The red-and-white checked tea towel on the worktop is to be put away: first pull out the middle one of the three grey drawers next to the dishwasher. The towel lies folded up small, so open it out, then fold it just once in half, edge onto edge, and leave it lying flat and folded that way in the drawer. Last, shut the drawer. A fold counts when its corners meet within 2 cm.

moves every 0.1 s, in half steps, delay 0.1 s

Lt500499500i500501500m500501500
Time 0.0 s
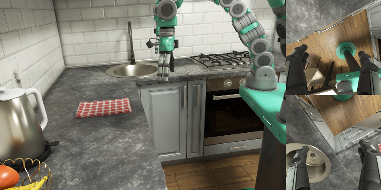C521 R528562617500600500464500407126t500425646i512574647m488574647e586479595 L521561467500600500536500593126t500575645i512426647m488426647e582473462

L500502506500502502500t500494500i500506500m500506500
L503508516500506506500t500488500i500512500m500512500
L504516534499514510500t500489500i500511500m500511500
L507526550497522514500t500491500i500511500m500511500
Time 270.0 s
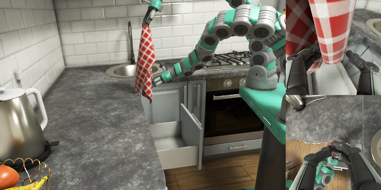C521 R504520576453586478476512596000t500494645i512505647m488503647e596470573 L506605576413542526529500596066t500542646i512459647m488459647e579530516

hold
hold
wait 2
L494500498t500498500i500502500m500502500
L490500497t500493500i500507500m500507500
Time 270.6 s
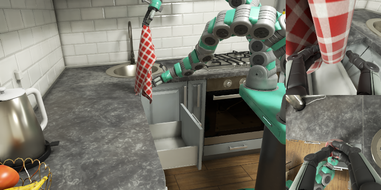C521 R504520576453586478476512596000t500494645i512505647m488503647e596470573 L506605576413542526529500596065t500542646i512459647m488459647e579530516

L488500495t500488500i500512500m500512500
L490500495t500488500i500512500m500512500
L494500496t500488500i500512500m500512500
L496500498t500487500i500512500m500513500
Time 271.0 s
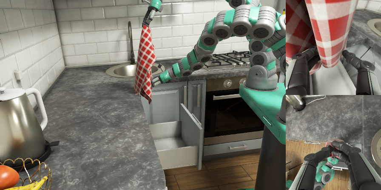C521 R504520576453586478476512596000t500494645i512505647m488503647e596470573 L503605575413542526529500596042t500530646i512471647m488471647e578530515

Lt500496499i500503499m500503499
Lt500491497i500507498m500507498
Lt500487495i500511497m500511497
L498500500t500487496m500511497
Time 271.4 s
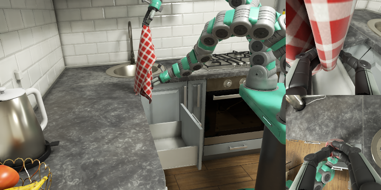C521 R504520576453586478476512596000t500494645i512505647m488503647e596470573 L503605575413542526529500596017t500516643i512482645m488482645e577530515

hold
L498500500t500495499i500505499m500505499
Lt500499501i500502500m500501500
L498500502t500502502i500499501m500499501
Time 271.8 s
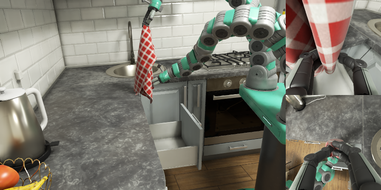C521 R504520576453586478476512596000t500494645i512505647m488503647e596470573 L502605575413542526528500596001t500508641i512490644m488490643e577530515

Lt500504503i500498502m500498502
L498500502
Lt500503501i500498501
L500502502t500502501
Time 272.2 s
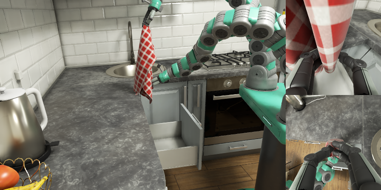C521 R504520576453586478476512596000t500494645i512505647m488503647e596470573 L502605575413542526528500596007t500512644i512488646m488488645e577530516

L500502502m500499501
L500500502t500501501
hold
hold
Li500500501
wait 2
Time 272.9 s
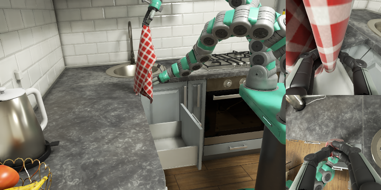C521 R504520576453586478476512596000t500494645i512505647m488503647e596470573 L502605576413542526529500596010t500513645i512486647m488487646e577530516

L502500500
L506500498t500501500i500499500m500499500
L514500497t500503500i500498500m500498500
L518498495t500504500i500497500m500497500
L518498495
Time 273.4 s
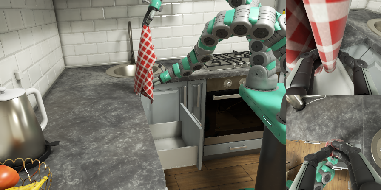C521 R504520576453586478476512596000t500494645i512505647m488503647e596470573 L505605575413543526529500596014t500516645i512485647m488485646e578530515

L518498495
L520500495
L522500495
L522502497
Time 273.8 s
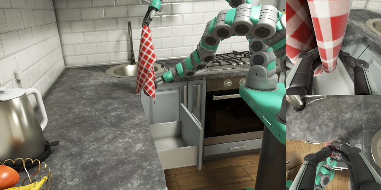C521 R504520576453586478476512596000t500494645i512505647m488503647e596470573 L508605574413542526529500596017t500517645i512484647m488484646e579529514

L520502497
L514500497
L508500498
hold
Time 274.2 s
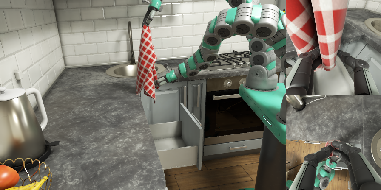C521 R504520576453586478476512596000t500494645i512505647m488503647e596470573 L512605574413542526529500596017t500517645i512484647m488484646e580529513

hold
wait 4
L504498498500502500500
L508498496
L512498495500504498500
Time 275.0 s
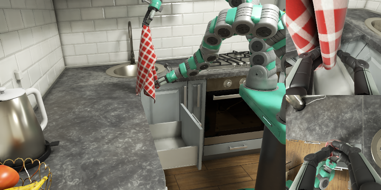C521 R504520576453586478476512596000t500494645i512505647m488503647e596470573 L513605573413542526529500596017t500517645i512484647m488484646e580529513

L516498493500506496500
L520496491500506496500
L522496491498506498500
L522496491498506498500
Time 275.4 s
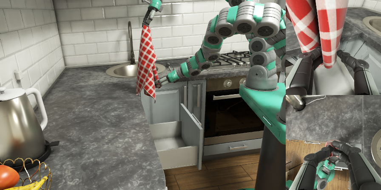C521 R504520576453586478476512596000t500494645i512505647m488503647e596470573 L516604572415544529532500595017t500517645i512484647m488484646e580527509

L518496491500506496500
L518496491500506496500
L518498491498506498500
L514500493498504498500
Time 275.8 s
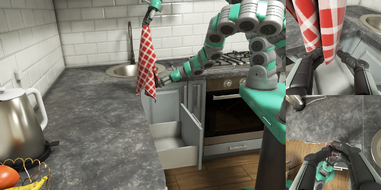C521 R504520576453586478476512596000t500494645i512505647m488503647e596470573 L521603570417546533537500593017t500517645i512484647m488484646e581525504

L510500497500502498500
L504500498
hold
hold
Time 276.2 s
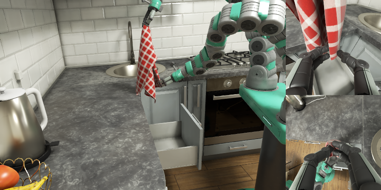C521 R504520576453586478476512596000t500494645i512505647m488503647e596470573 L523603569418547534538500592017t500517645i512484647m488484646e581524503

hold
hold
hold
hold
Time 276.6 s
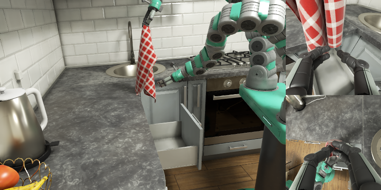C521 R504520576453586478476512596000t500494645i512505647m488503647e596470573 L523603569418547534538500592017t500517645i512484647m488484646e581524503

hold
hold
hold
hold
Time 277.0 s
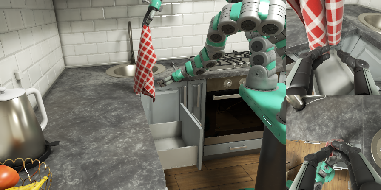C521 R504520576453586478476512596000t500494645i512505647m488503647e596470573 L522603569418547534538500592017t500517645i512484647m488484646e581524503

hold
hold
hold
hold
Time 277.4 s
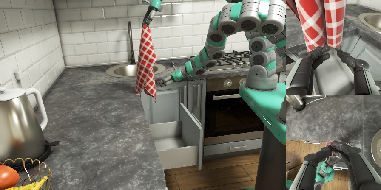C521 R504520576453586478476512596000t500494645i512505647m488503647e596470573 L523603569418547534538500592017t500517645i512484647m488484646e581524503

hold
hold
hold
hold
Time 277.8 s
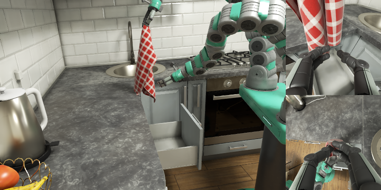C521 R504520576453586478476512596000t500494645i512505647m488503647e596470573 L522603569418547534538500592017t500517645i512484647m488484646e581524503

hold
hold
hold
hold
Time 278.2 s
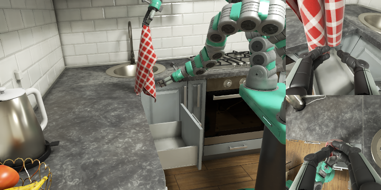C521 R504520576453586478476512596000t500494645i512505647m488503647e596470573 L523603569418547534538500592017t500517645i512484647m488484646e581524503

hold
hold
hold
hold
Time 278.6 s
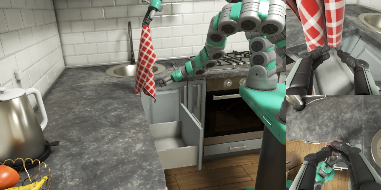C521 R504520576453586478476512596000t500494645i512505647m488503647e596470573 L523603569418547534538500592017t500517645i512484647m488484646e581524503

hold
hold
hold
hold
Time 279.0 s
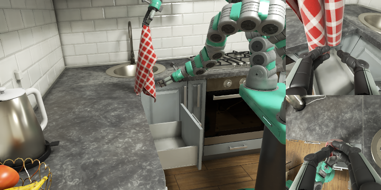C521 R504520576453586478476512596000t500494645i512505647m488503647e596470573 L523603569418547534538500592017t500517645i512484647m488484646e581524503

hold
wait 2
L498500502t500504500i500496500m500496500
L494502506t500509500i500491500m500491500
L491502513t500514500i500486500m500486500
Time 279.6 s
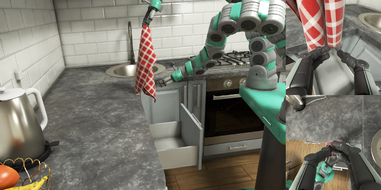C521 R504520576453586478476512596000t500494645i512505647m488503647e596470573 L522603569418547534538500592018t500518645i512483647m488483646e581524503

L487504517t500513500i500487500m500487500
L487504519500502502500
L485504517
L483502515
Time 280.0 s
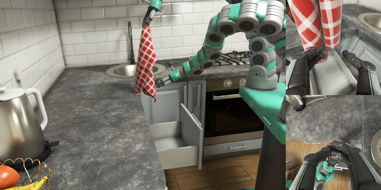C521 R504520576453586478476512596000t500494645i512505647m488503647e596470573 L520604572418547534539500592047t500533645i512469647m488469647e580525506

L483500513502502502500
L480500507502504502500
L480502501500506500500
L478500495500510500500
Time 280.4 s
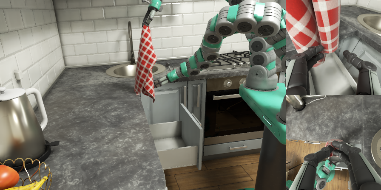C521 R504520576453586478476512596000t500494645i512505647m488503647e596470573 L516605575418545536540500592050t500534645i512467647m488467647e579526508

L475500491500512500500
L478502493500514500500
L480502493500516500500
L478500493500520500500
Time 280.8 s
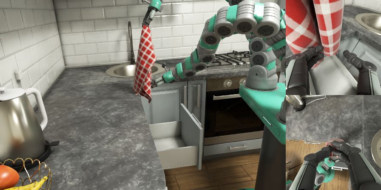C521 R504520576453586478476512596000t500494645i512505647m488503647e596470573 L510605574422545543549500587050t500534645i512467647m488467647e573527501

L480502495500524498500
L486502497500524500500
L490502499500526500500
L492500500502524500500
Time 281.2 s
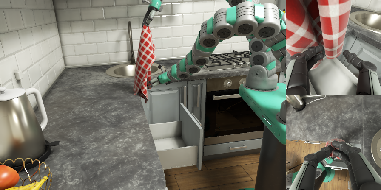C521 R504520576453586478476512596000t500494645i512505647m488503647e596470573 L507605573429546554561500580050t500534645i512467647m488467647e569528493

L496500502502522500500
L498498502500516500500
L500500502500512498500e491502484
hold
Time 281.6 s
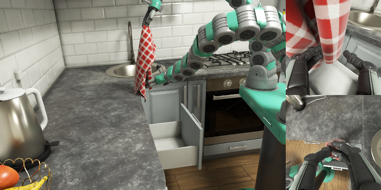C521 R504520576453586478476512596000t500494645i512505647m488503647e596470573 L506605574438545564572500569050t500534645i512467647m488467647e565532484

L500502500500502500500
hold
hold
hold
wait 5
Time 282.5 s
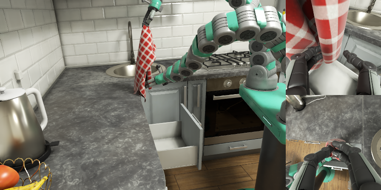C521 R504520576453586478476512596000t500494645i512505647m488503647e596470573 L506605574440545566574500568050t500534645i512467647m488467647e564532484

hold
Le500490506
Le499482514
Le501480518
Le501480518
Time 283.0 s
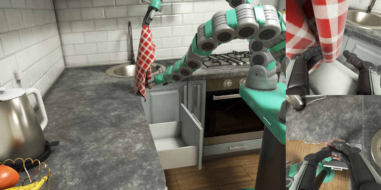C521 R504520576453586478476512596000t500494645i512505647m488503647e596470573 L507605574440545566574500567050t500534645i512467647m488467647e564530485

Le503480520
Le503480522
Le505482522
Le505482522
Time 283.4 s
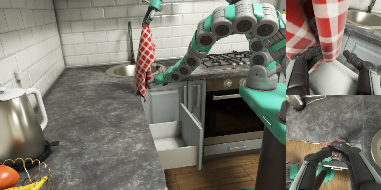C521 R504520576453586478476512596000t500494645i512505647m488503647e596470573 L506605574440545566574500567050t500534645i512467647m488467647e565526490

Le507482524
Le509484525
Le509484525
Le512486527
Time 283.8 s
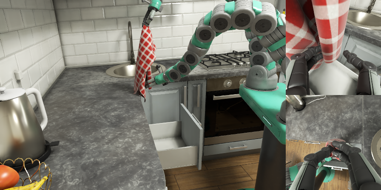C521 R504520576453586478476512596000t500494645i512505647m488503647e596470573 L506605574440545566574500567050t500534645i512467647m488467647e567522496

Le514486527
Le514488527
L500500500500502500500e511492521
L500500498498504500500
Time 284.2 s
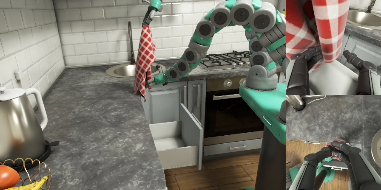C521 R504520576453586478476512596000t500494645i512505647m488503647e596470573 L506605574440545566574500567050t500534645i512467647m488467647e569520501

L500500498498510498500
L498498496498518496500
L498498494498522498500
L496498492496524498500
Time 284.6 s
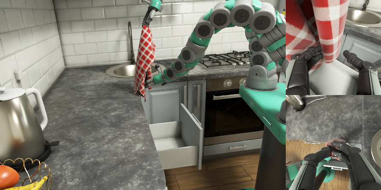C521 R504520576453586478476512596000t500494645i512505647m488503647e596470573 L506605574447547571580500560050t500534645i512467647m488467647e566520497

L496498494496526498500e467514446
L493500490496526498500e472504472
L494498492498526500500
L494500494498528500500
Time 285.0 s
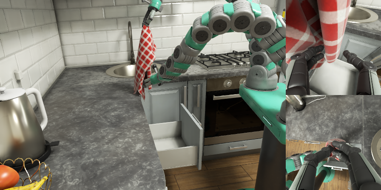C521 R504520576453586478476512596000t500494645i512505647m488503647e596470573 L505604572463549579591501542050t500534645i512467647m488467647e558522486

L498506494498530498500
L500504496500528498500
L498498496502526500500
L498500496502520500500
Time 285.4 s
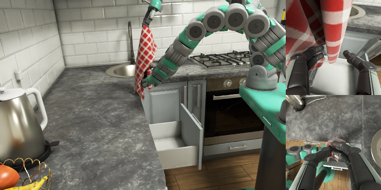C521 R504520576453586478476512596000t500494645i512505647m488503647e596470573 L505605571480550584597500523050t500534645i512467647m488467647e553522489

L498504498502514500500
hold
hold
L500498500500500500500
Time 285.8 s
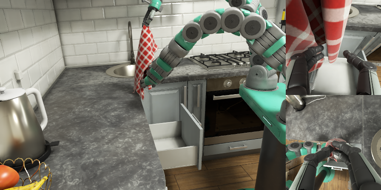C521 R504520576453586478476512596000t500494645i512505647m488503647e596470573 L505605571486550585599500516050t500534645i512467647m488467647e551523489

hold
hold
hold
hold
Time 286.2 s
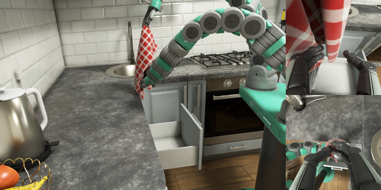C521 R504520576453586478476512596000t500494645i512505647m488503647e596470573 L505605571486550585599500516050t500534645i512467647m488467647e551523489

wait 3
L498500500500506500500t500498500i500502500m500502500
L498500500500512500500t500495500i500505500m500505500
L498500498500516500500i500505500
L502500498500516500500t500495500i500505500m500505500
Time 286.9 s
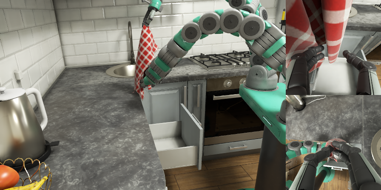C521 R504520576453586478476512596000t500494645i512505647m488503647e596470573 L505605571489550586599500512046t500532645i512469647m488469647e549524489

L500498498500514500500t500495500i500505500m500505500
L498500500500514500500t500495500i500505500m500505500
L500502500502512500500t500495500i500505500m500505500
L502504500502510498500t500495500i500505500m500505500
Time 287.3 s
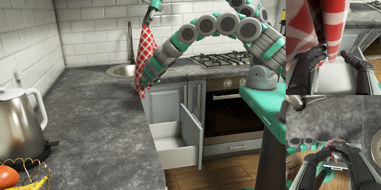C521 R504520576453586478476512596000t500494645i512505647m488503647e596470573 L505605571499551586600500501034t500526645i512475647m488475647e546525489

Lt500495500i500505500m500505500
Lt500496500i500505500m500505500
Lt500496500i500505500m500505500
Lt500496500i500505500m500505500
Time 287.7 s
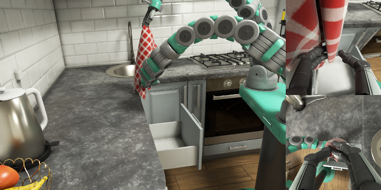C521 R504520576453586478476512596000t500494645i512505647m488503647e596470573 L505605571503550587600499497022t500520645i512481647m488481647e544527489

Lt500496500i500505500m500505500
Lt500496500i500505500m500505500
Lt500496500i500505500m500505500
Lt500496500i500506500m500505500
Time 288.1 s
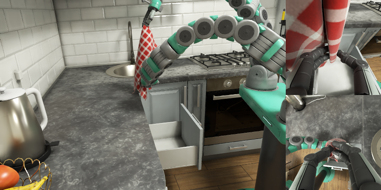C521 R504520576453586478476512596000t500494645i512505647m488503647e596470573 L505605571503550587600499497012t500516645i512487647m488486647e544527489

Lt500496500i500506500m500505500
Lt500496500i500506500m500505500
Lt500496500i500506500m500505500
Lt500495500i500506500m500505500
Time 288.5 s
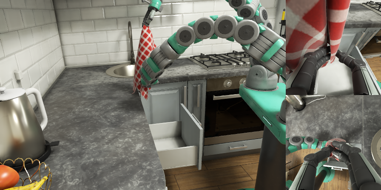C521 R504520576453586478476512596000t500494645i512505647m488503647e596470573 L505605571503550587600499497001t500511646i512494647m488492647e544527489

Lt500494500i500506499m500506500
Lt500497499i500504498m500503499
Lt500491496i500509496m500508496
Lt500486493i500513494m500512494
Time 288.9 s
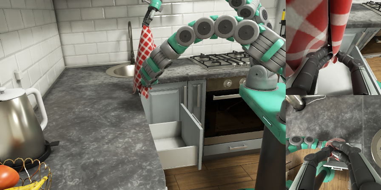C521 R504520576453586478476512596000t500494645i512505647m488503647e596470573 L505605571503550587600499497000t500511647i512495648m488494648e544527489

Lt500483492i500515493m500514494
hold
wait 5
R500500500498506498500 L502500500
R498500500492514496500 L504498498498498500500
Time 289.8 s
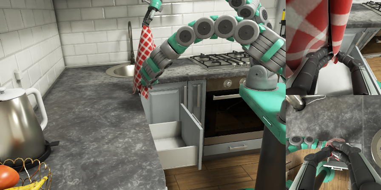C521 R504520576453586478476512596000t500494645i512505647m488503647e596470573 L505605571503550587600499497000t500511647i512494648m488495647e544527489

R498502502486524493500 L508498498498496500500
R498502504479532491500 L510498497496494500500
R498502502477538489500 L512500495496494500500
R498502502475542489500 L512500495496494500500
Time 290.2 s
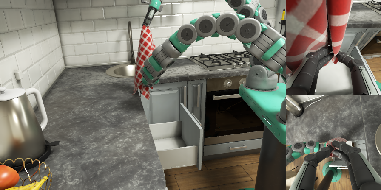C521 R504521576454586477497525597000t500494645i512505647m488503647e596470574 L507604570500552586600500500000t500511647i512494648m488495647e547524489

R496502502475542489500 L512498495496494500500
R496502504475542489500 L514496497496494500500
R498502504475542487500 L514496497496494500500
R498502502475542487500 L512498497496494500500
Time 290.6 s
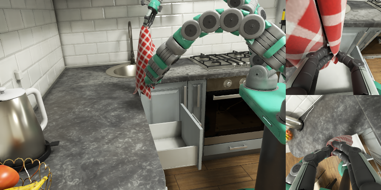C521 R503522577454585476529540587000t500494645i512505647m488503647e595470576 L509604569496554584600500505000t500511647i512494648m488495647e551520490

R498502502475542489500 L512498493494494498500
R498502502475542489500 L514498491494492498500i500516493
R498502502473540488500 L515496489496492500500
R498504502473538486500 L517494489496492500500
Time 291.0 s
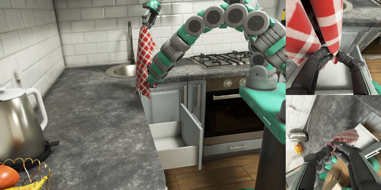C521 R503522577454585474554550568000t500494645i512505647m488503647e595470576 L512604568492556582600500510000t500510647i512494648m488496647e554518490

R498504502473538486500 L517494485494490498500e523478491
R496506502471540486500 L519496483494490498500
R496506500471538486500 L519496485494490498500
R498506502471538486500 L517496483494490498500
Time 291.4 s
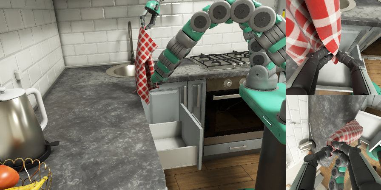C521 R502523577455584469577554534000t500494645i512505647m488503647e593471581 L516603565486559579598500517000t500511647i512494649m488496647e561512488

R498504502473538486500 L519496483494490498500
R498506502473540484500 L521496483494490498500
R498506502473538486500 L519496485494490500500
R498506502475534487500 L515498485494490500500
